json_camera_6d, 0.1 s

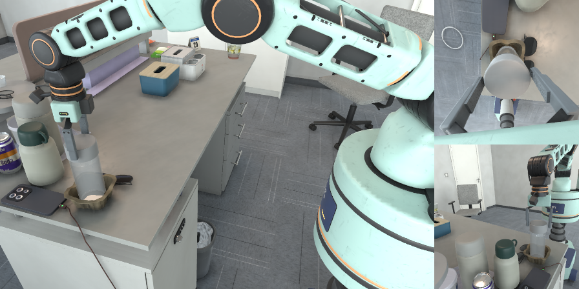R -327 -2 744, -6 83 56, -5 -56 82, 80. Camera 613, 5 -83 -56
{"arm": {"position": [-0.327, -0.002, 0.744], "rotation": [-0.997, -0.018, -0.077, -0.053, -0.564, 0.824], "gripper": 0.080}}

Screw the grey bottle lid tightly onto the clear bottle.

{"arm": {"position": [-0.324, -0.041, 0.718], "rotation": [-0.997, -0.018, -0.077, -0.053, -0.564, 0.824], "gripper": 0.080}}
